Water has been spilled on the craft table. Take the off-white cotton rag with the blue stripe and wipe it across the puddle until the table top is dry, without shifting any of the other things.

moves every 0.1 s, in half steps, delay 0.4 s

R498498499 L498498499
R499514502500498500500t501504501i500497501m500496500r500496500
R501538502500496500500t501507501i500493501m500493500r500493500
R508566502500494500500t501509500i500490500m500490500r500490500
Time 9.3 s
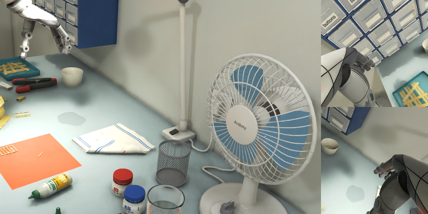C526 R425597518500600500580500560104t509490633i525612635m507613635r489613631e397576419 L359588630500600500420500440104t509510633i525388635m507387635r489387631e267580647

R514586502500492500500t502510500i500490499m500490500r500490500
R525594498501488498500t502510500i500491499m500489500r500490500
R540590496502486499500t502510500i500491500m500489500r500490500
R550572491502482499500t502510500i500491500m500489500r500489500
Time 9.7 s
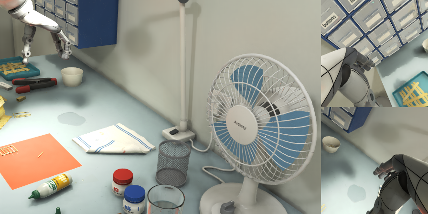C526 R426603519500600500579500562095t510496634i525606636m506607635r489607631e397578418 L359588630500600500420500440104t509510633i525388635m507387635r489387631e267580647

R553554487502474499500t501509500m500495500r500495500
R558540484502466499500t501503500i500495500m500495500r500495500
R569532481502464499500t500503500i500496500r500496500
R580526478503464497500t500508499i500494500m500496499r500497500
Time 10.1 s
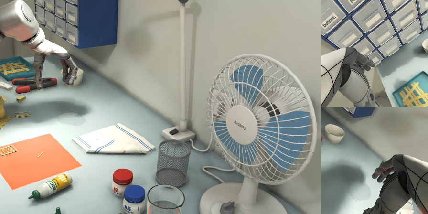C526 R433622518500600500573500569068t512509634i525593635m506593635r489594631e394588416 L359588630500600500420500440104t509510633i525388635m507387635r489387631e267580647

R587524477503464497500t500501500i500499500m500499500
R585520477501466498500t500504500i500497500m500498500
R574518478501466498500t500497500i500501500m500500501
R567522481502472499500
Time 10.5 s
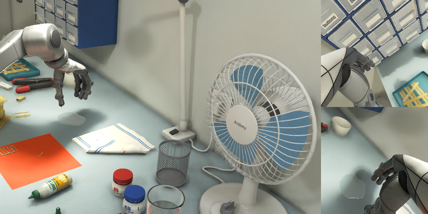C526 R447631515500600501554499584055t513515634i525587635m506587635r489587631e392589414 L359588630500600500420500440104t509510633i525388635m507387635r489387631e267580647

R564530484502484499500m500501500
R557532486
R542530490499500498500
R524520494
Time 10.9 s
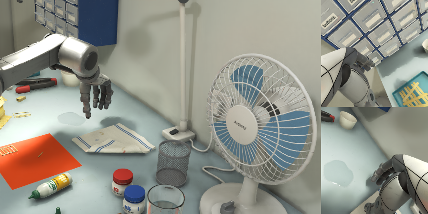C526 R464637510500600502530498595051t513518634i525584635m506585636r489587631e396589421 L360588630500600500420500440104t509510633i525388635m507387635r489387631e267580647

hold
hold
hold
hold
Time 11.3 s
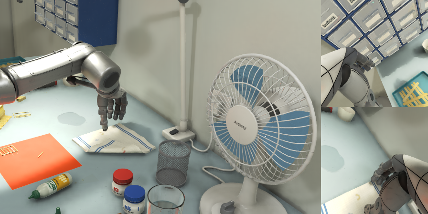C526 R476644507499600503526497596053t513516634i525585635m506586635r489587631e399592431 L360588630500600500420500440104t509510633i525388635m507387635r489387631e267580647

R498498499
R498502499t500502500i500498500m500498500r500498500
R494520500t501505500i500495500m500495500r500495500
R492534500m500495500r500495500
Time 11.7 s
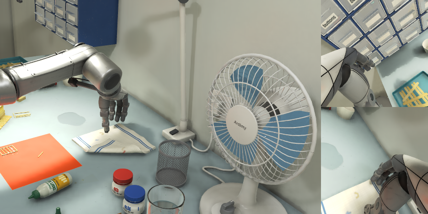C526 R476644507500600503526498596053t513516634i525585635m506586635r489587631e399592432 L359588630500600500420500440104t509510633i525388635m507387635r489387631e267580647

R492532500t501504500i500495500m500495500r500495500
R496522501t501503500i500495500m500495500r500495500
Rt500503500i500495500m500495500r500495500
R496502499i500495500m500495500r500495500
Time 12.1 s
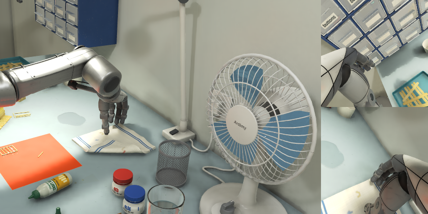C526 R476646507500600502526498596049t513518634i525583635m506584635r489584631e399593432 L359588630500600500420500440104t509510633i525388635m507387635r489387631e267580647

R496502499t501503500i500495500m500495500r500495500
Rt501504500i500495500m500495500r500495500
Ri500495500m500495500r500495500
Rt501504500i500495500m500495500r500495500
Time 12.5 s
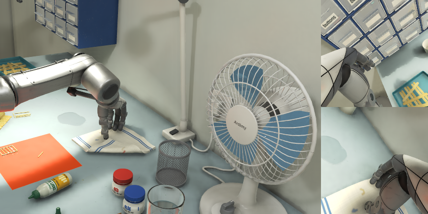C526 R475651507500600502527498596038t514522634i525576635m506576635r489577631e398596432 L359588630500600500420500440104t509510633i525388635m507387635r489387631e267580647

Rt501504500i500495500m500495500r500495500
Rt501504500i500495500m500495500r500495500
Rt501504500i500495500m500495500r500495500
Rt501504500i500495500m500495500r500495500
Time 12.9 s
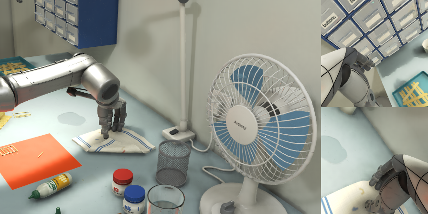C526 R475651507500600502527498596029t514525634i525570635m506570635r489570631e398596432 L359588630500600500420500440104t509510633i525388635m507387635r489387631e267580647

Rt501504500i500495500m500495500r500495500
Rt501505500i500495500m500495500r500495500
Rt501505500i500495500m500495500r500494500
Rt501505500i500495500m500495500r500494500
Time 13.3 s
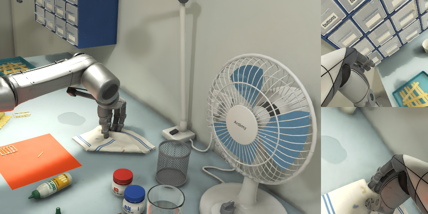C526 R475651507500600502527498596019t515528634i525564635m506564635r489564631e398596432 L359588630500600500420500440104t509510633i525388635m507387635r489387631e267580647

Rt501505501i500494500m500495500r500494500
Rt501505500i500494499m500495500r500495500
R492494506t501507500m500495500
R486482513t501506499i499498499m500498499
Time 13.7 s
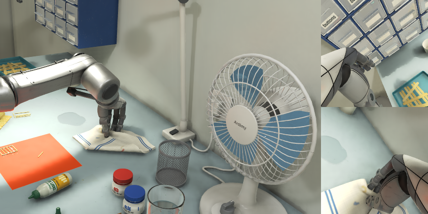C526 R475651507500600502527498596008t516533634i525557636m506558636r489557632e398596432 L359588630500600500420500440104t509510633i525388635m507387635r489387631e267580647

R475476524t502521494i497490496m499494497
R463476531t504534486i494482492m499489494
R453484537t505541480i493477488m499486492
R448492540t505541480
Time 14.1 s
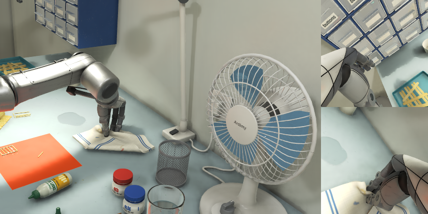C526 R475651508500600502526498596003t516535635i526553636m507554637r489552632e398596432 L359588630500600500420500440104t509510633i525388635m507387635r489387631e267580647

R450498539t505540480i492480489
R460498533t505540480e499502502
R474496520t505540481i492478489
Rt505539481
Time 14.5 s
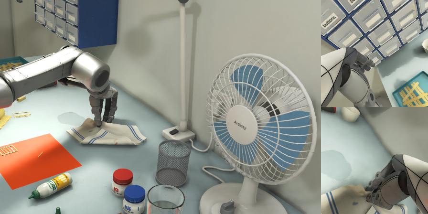C526 R467647515501600502527498596000t516538635i527552635m506554636r489551632e398595430 L359588630500600500420500440104t509510633i525388635m507387635r489387631e267580647

Rt505539481
Rt505540480m500486492
Rt505540481
Rt505540481
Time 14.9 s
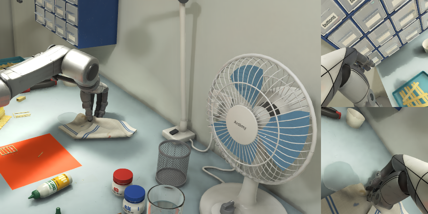C526 R460647521500600502526498596000t517539635i526554636m505554636r489551632e397596429 L359588630500600500420500440104t509510633i525388635m507387635r489387631e267580647

Rt505540481
R496494501t505540480
Rt505540480
Rt505540480
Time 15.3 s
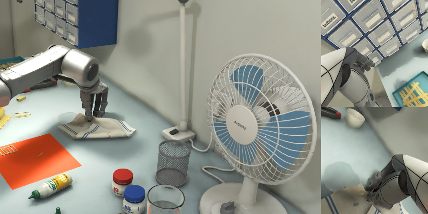C526 R460647520500600502527498596000t516538635i526553635m508554636r489551632e397596429 L359588630500600500420500440104t509510633i525388635m507387635r489387631e267580647

R498498499t505540480
Rt505540480
Rt505540480
R496498501t505540480
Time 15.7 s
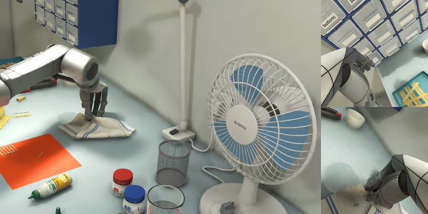C526 R460646521500600502526498596000t516538635i527553635m509555636r489551632e397596429 L359588630500600500420500440104t509510633i525388635m507387635r489387631e267580647

R489502503t505540480
R481508507t505540480
R477514510t505540480
R476516512t505540480
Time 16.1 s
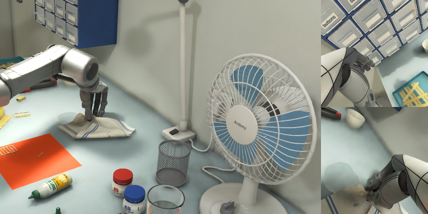C526 R460647521500600502526498596000t516538635i527553635m509555636r489551632e397596429 L359588630500600500420500440104t509510633i525388635m507387635r489387631e267580647

R476514514t505540480
R475508518t505540480
R474502520t505540480
R475500522t505540480
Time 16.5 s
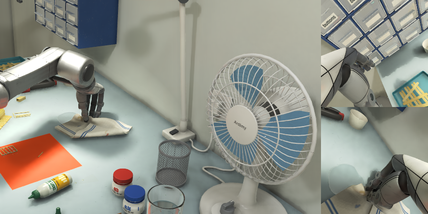C526 R457649522500600502526498596000t516538635i527553635m509555636r489551632e397597428 L359588630500600500420500440104t509510633i525388635m507387635r489387631e267580647

R475498524t505540480
R476498529t505540480
R475498531t505540480
R475498531t505540480
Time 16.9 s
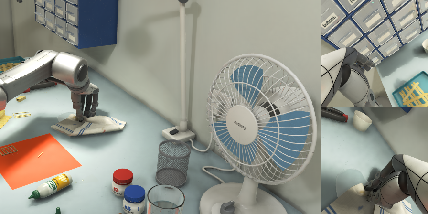C526 R452651526500600502527498596000t516538635i527553635m509555636r489551632e396599429 L359588630500600500420500440104t509510633i525388635m507387635r489387631e267580647

R474498528t505540480
R474498528t505540480
R474500528t505540480
R476500529t505540480
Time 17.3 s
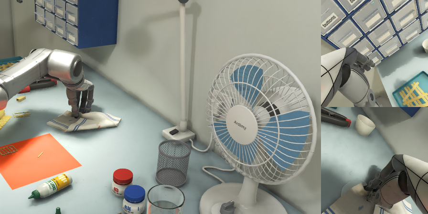C526 R447651532500600502526498596000t516538635i527553635m509555636r489551632e396601431 L359588630500600500420500440104t509510633i525388635m507387635r489387631e267580647

R476498529t505540480
R476498529t505540480
R478498527t505540480
R482498528t505540480
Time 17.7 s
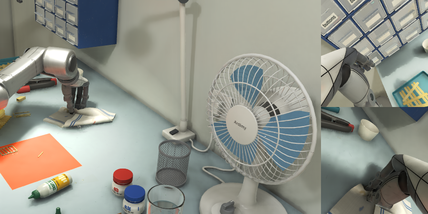C526 R442651539500600502526498596000t516538635i527553635m509555636r489551632e397603434 L359588630500600500420500440104t509510633i525388635m507387635r489387631e267580647

R485498527t505540480
R485498525t505540480
R488498524t505540480
R490498522t505540480
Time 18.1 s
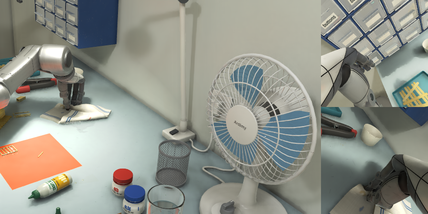C526 R439651544500600502526498596000t516538635i527553635m509555636r489551632e397605438 L359588630500600500420500440104t509510633i525388635m507387635r489387631e267580647

R492498521t505540480
R498498516t505540480
R507498504t505540480
R519498491t505540480
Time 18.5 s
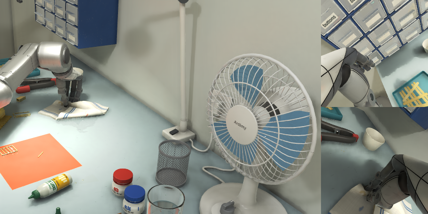C526 R436651550500600502526498596000t516538635i527553635m509555636r489551632e397606443 L359588630500600500420500440104t509510633i525388635m507387635r489387631e267580647

R532498473t505540480
R542498459t505540480
R547498446t505540480
R549500439t505540480
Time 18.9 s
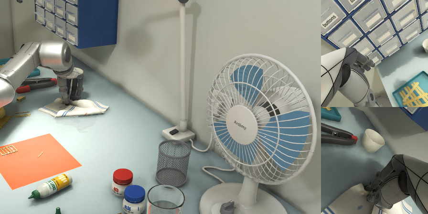C526 R437651553500600502526498596000t516538635i527553635m509555636r489551632e398607446 L359588630500600500420500440104t509510633i525388635m507387635r489387631e267580647

R548500434t505540480
R545498433t505540480
R535498437t505540480
R525498447t505540480
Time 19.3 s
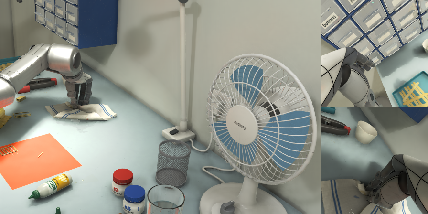C526 R446651543500600502526498596000t516538635i527553635m509555636r489551632e398604442 L359588630500600500420500440104t509510633i525388635m507387635r489387631e267580647

R513498458t505540480
R499498473t505540480
R488498491t505540480
R481498503t505540480
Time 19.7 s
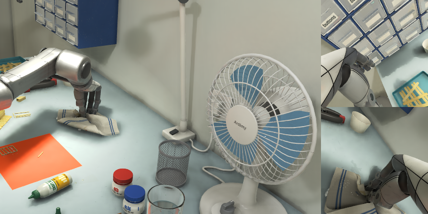C526 R455651530500600503526497596000t516538635i527553635m509555636r489551632e397601434 L359588630500600500420500440104t509510633i525388635m507387635r489387631e267580647

R477498510t505540480e500498500
R474498514t505540480
R473498518t505540480
R472500519t505540480
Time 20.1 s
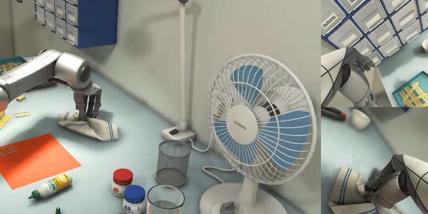C526 R454651525500600503526497596000t516538635i527553635m509555636r489551632e396600430 L359588630500600500420500440104t509510633i525388635m507387635r489387631e267580647

R473498522t505540480
R475498524t505540480
R474498528t505540480
R473498530t505540480
